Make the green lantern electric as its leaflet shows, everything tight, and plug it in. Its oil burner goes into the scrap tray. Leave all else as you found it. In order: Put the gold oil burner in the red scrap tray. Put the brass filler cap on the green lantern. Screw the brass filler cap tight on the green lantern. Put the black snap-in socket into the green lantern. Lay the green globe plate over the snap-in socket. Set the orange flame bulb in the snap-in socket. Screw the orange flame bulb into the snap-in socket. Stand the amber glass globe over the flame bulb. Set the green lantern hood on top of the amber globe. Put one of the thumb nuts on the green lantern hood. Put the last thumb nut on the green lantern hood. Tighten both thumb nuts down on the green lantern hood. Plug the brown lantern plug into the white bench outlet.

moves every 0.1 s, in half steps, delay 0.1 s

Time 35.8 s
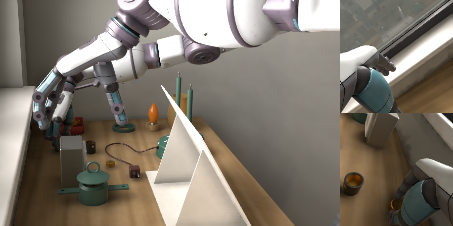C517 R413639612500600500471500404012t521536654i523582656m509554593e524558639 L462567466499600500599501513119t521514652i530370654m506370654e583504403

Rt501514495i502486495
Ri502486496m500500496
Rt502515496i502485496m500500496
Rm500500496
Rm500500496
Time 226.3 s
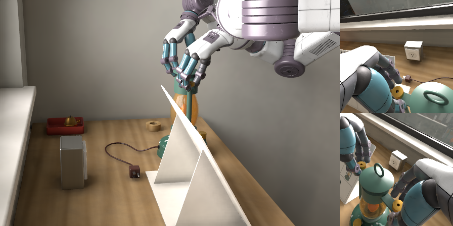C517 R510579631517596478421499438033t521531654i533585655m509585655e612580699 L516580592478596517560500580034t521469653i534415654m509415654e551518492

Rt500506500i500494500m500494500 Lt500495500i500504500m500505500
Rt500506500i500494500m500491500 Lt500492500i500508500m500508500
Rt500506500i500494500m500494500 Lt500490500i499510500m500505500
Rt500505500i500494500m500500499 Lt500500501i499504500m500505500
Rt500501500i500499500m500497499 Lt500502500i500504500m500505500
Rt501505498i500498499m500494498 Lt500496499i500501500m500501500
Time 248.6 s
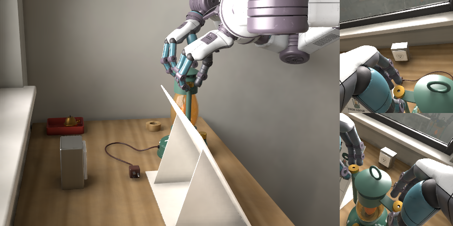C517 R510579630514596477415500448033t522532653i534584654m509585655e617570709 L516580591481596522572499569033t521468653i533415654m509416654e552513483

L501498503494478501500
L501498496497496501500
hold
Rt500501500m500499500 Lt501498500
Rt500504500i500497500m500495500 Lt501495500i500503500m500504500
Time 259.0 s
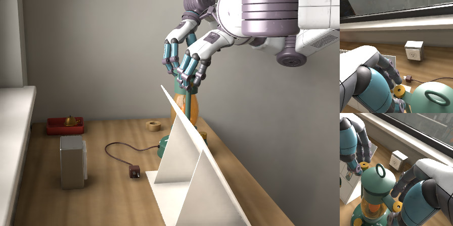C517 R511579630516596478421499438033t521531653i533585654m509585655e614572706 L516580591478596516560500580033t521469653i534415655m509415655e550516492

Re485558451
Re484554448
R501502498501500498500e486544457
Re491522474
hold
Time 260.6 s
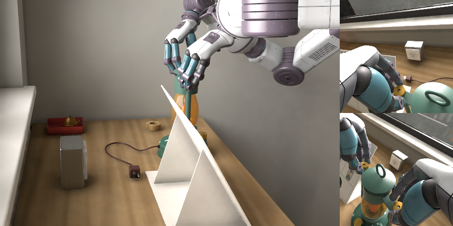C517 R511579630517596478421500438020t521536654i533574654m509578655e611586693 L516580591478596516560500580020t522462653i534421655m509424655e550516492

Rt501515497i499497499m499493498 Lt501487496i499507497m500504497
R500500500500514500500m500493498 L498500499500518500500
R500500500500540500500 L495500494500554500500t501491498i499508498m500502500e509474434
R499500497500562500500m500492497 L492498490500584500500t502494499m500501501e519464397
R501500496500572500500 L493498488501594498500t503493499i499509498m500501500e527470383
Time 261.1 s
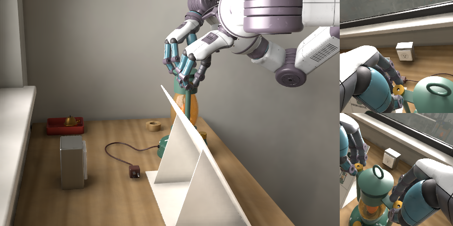C517 R511580631513596475412500453016t522539653i533572653m509578655e613588694 L516580591482596520577501564015t520459652i534421655m509428653e551514487

R501502496502572501500e528530483 L491500492503592499500t503490498i498509498m500501500e532480389
R501504498502574501500e515532474 L492502494503586499500t502489497i498510497m500502499e533488399
R501502496500574500500e503532468 L491500496503580499500e531490415
R501502496500578500500e488530461 L492500497503574499500e527492431
R501502496501582498500e472528452 L493500500503568499500i498511497m500499501e522490450
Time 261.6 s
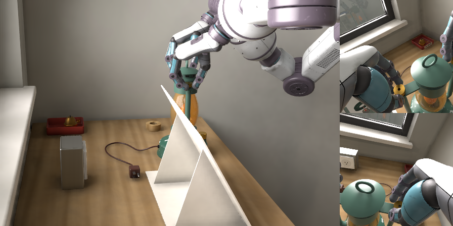C517 R510579630495596472401500516015t521539653i532571653m509579655e619595689 L515580590501597526600500494013t522459653i534420655m508431652e558508463

R501502496501588498500e454528440 L493502500503562499500e516486465
R499502494503576499500e451520445 L494502498504548498500
R501502496503544499500 L497502498503526499500
Ri500498500m499488496
hold
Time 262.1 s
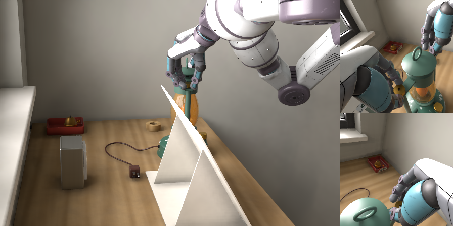C517 R510579630480596479425499566014t521541653i532571653m510580656e611601677 L514580590511596524590501455012t522458653i534420655m508432651e561504456

L502502501501500498500
L500502500
hold
Rt501508498m499490497 Lt501492498i499510497
Rt500503499m500496499 Lt501497499i499504499m500499500
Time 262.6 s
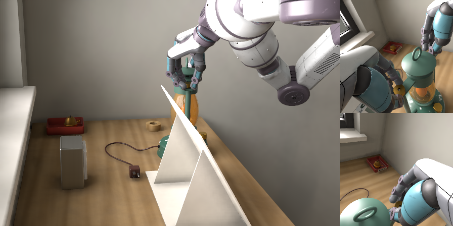C517 R510579630480596479425499566013t522541653i532569653m510579656e611601677 L514580590512596525590500455012t522458653i534420655m508432651e561505455

R500502500499498497500t500499500m500501500 Lt500501500i500499500
R501504503499468497500i500501500 L503502499500482500500
R501504503499432497500t500499500i500502500m500501500 L506500499500458500500t500501500i500499500m500498501
R501502506500414500500m500501500 L508500503500442500500t500501500e488516525
R501502506499414502500t498496500i500503500m500503500 L508500506500434500500t500503500i499498500m500496501e482512541
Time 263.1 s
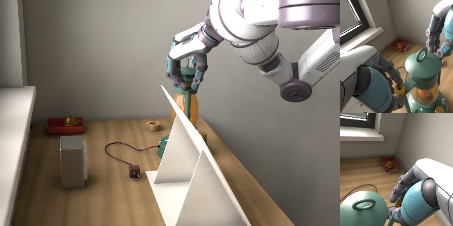C517 R510580629489596476409500541015t523540653i532571653m510581656e614599682 L514580590508596527596500473016t521460653i534417656m508431651e561506456

R500500507497420501500t498492500i500509501m500506499 L508500506499428502500t500506500i499495499m500489501e475510558
R499498504497424501500t498490500i501512501m499505499 L509500504497422501500t500507500m501484502e470510576
R498500503497426501500t499493500m499502499 L508502506497416501500t500506500i500498499m501484502e467512594
R498500503497426501500t500498500i501505500e480472518 L507500507497412501500i500502500m501491502e467516608
R499500504497426501500e469474510 L508500510497406501500m500499501e470524622
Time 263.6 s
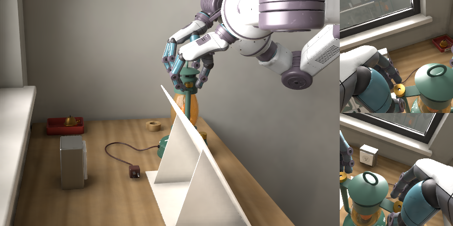C517 R511580630507596474403500475034t521530653i533583654m509586655e618590694 L516580590490596527593499538035t521468653i534413655m509413654e555510470

R499500502497430501500i500501500m500499500e459476503 L507502512497406501500m500503500e475532626
R497498501497452501500 L506500509496434499500m500503500
L502498504496470499500
R501498498
hold
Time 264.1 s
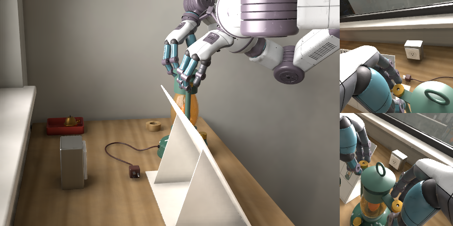C517 R511580631516596478421499439034t521530653i533584654m509585655e612585695 L516580592478596517560500580034t521469653i533415655m509415654e550516492

Ri500501501
hold
Rt500501500m500498500 Li500502500m500501500
Rt500505500i500496500m500495500 Lt500497501i500506500m500505500
R500500500t500508500i500492500m500492500 Lt500493501i500509500m500508500
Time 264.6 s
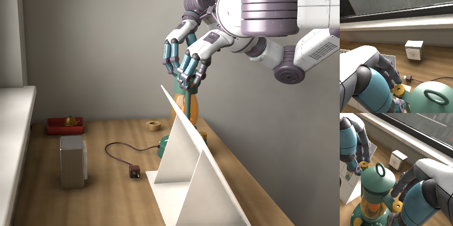C517 R511580631516596478421499439033t521531653i533585655m509584655e612585695 L516580592478596516560500580033t521469653i533416655m509415654e550516493

Rt500510500i500494500m500495500 Lt500490500i500506500m500510500
Rt500504500i500494500m500494500 Lt500495500i500500499m500505500
Rt500501499i500498499m500498499 Lt500495500m500504500
Rt501505498i500497499m500496498 Lt500497499i499507499m500500499
Rt501508498i500497499m499495498 Lt501493497i499511498m500502498
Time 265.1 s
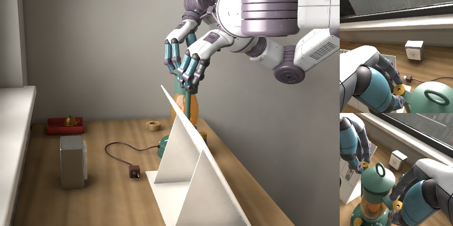C517 R511580631516596478421499439020t521536653i533576654m509578655e612585695 L516580592478596516560500580018t521460654i534418655m509425654e550516493

R500500500501502498500t500505499i500499500m500497499 L500500500500504500500t501491497i499512498m500503498
R501500498501526498500i500499500 L497502498500536500500t501490497
R501500498500552500500m500497499 L495502494500572500500t502490497m500503499e515470411
R502500497500568500500t500506499 L495502489502592501500e523466385
R502500497500572500500t501507498i500499499m499496498e533530486 L494500491503594499500i498510497e530474385
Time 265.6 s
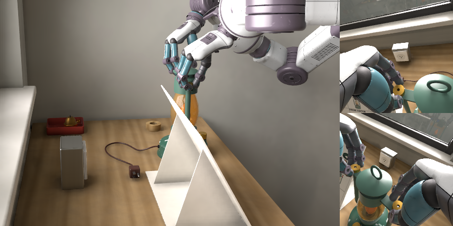C517 R511580631512596475409500458018t521537653i533574654m509578655e615586696 L516580591484596522582501557014t520459652i535421656m509428652e551513485

R501502496500574500500t501507498m499494498e523532480 L492502494501588498500t504491498e533486394
R499500497502574501500t502508498i500498499e511530473 L491500496503584499500e533488409
R501502498502576501500t502510498m500493498e495530468 L492502497503578499500e530492424
R501500496502580501500t502511497m500493497 L494502498503572499500i498511497m500499501e523492441
R501500496500586500500i499499500 L494502501503564499500e518490459
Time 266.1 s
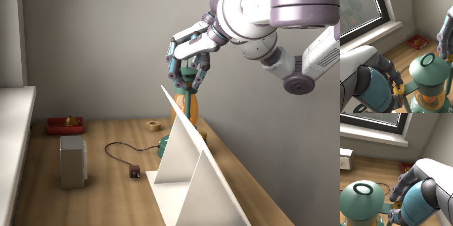C517 R510580630494596472403500522016t521539653i533572653m509578655e619594690 L514580590503597526599500487013t521458652i535420656m509430651e558507461

R499500494501588498500t501511497i499498500m500492497 L494502501504558498500e514486473
R499500494503562499500 L494502501504538498500
Rt502510498
R502502501501506498500m499489496
hold
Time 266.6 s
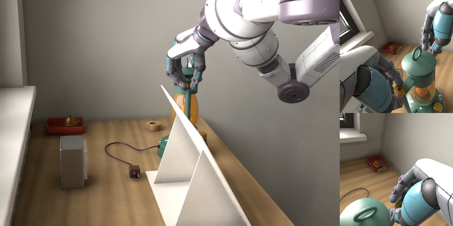C517 R510579630481596479425499566013t522541652i532570653m510579655e611599680 L514580590512596525589500455013t521459653i534420656m509431651e561504455

L502502501500500500500
Rt500504499m499494498 Lt501495499i499507498m500498501
Rt500501500m500499500 Lt500499500i500501500m500500501
R502502501499484497500t500499500i500501500m500501500 L503502502500490500500t500501500i500499500m500499500
R502502501499450497500m500501500 L506502502500470500500
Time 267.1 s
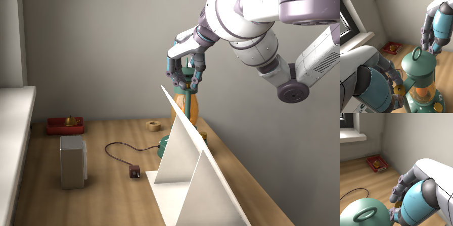C517 R510579630481596479425499566014t523540653i532570653m510579655e611599680 L514580590512596525590501455014t521459653i535419656m509431651e561504455

R502502504501422498500t499499500i500502500m500502500 L506502502500450500500t500501500m500498500e489516519
R503502507500412500500t499498500i500502500 L508502503500436500500t500502500i500499500m500498500e485514533
R503500507497416501500t499495500i500505500m500505500 L508500503498430499500t500505500i499496499m500495500e478512550
R501498506494422501500t499491500i501510501m500505499 L507500505498424499500t500508500i499494499m500486502e474510567
R499500504497424501500t498491500i501510501m499503499 L507504505498418499500i499496499m500484503e469512585
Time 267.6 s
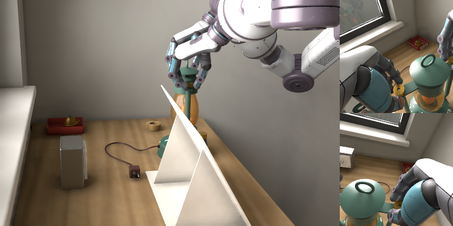C517 R511580630498596474400500507022t522536653i532574653m510584655e619592692 L515580590500596528600500502022t521463653i534415655m509426651e559508461

R498498503497426501500t499496500i501508501e488472521 L507500507499412502500i500500499m500490503e466514603
R498500503497426501500e475476512 L507502507497408501500i500502500e467520616
R498500503496426499500i500502501e463476504 L505500511497402501500i500502500m500501500e471530628
R498496503497440501500 L505500511496418499500e480528612
R499498502497466501500 L504500508494452501500
